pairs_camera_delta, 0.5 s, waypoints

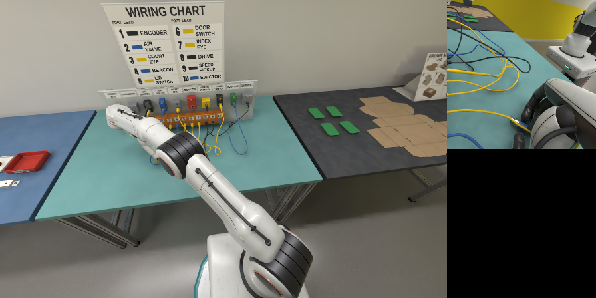R -257 10 858, 16 35 92, 82 48 -32, 14, tips 24 41 154, 24 92 156, 9 61 106, -14 57 94, -30 56 85. Base. Head -8 49. Camera 1503, 0 -66 -75

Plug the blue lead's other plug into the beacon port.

position x=-1 y=+2 z=+2 rotation rx=+0.0 ry=+0.0 rz=-0.1 grip=-1 thumb thumb_x=+0 thumb_y=+0 thumb_z=+0 index index_x=-1 index_y=+0 index_z=+0 middle middle_x=+0 middle_y=+0 middle_z=+0 ring ring_x=+0 ring_y=+1 ring_z=-1 little little_x=+0 little_y=+0 little_z=+0 | base forward=+0 left=+0 turn_left=+0.0 | head pan=+0.1 tilt=+0.0
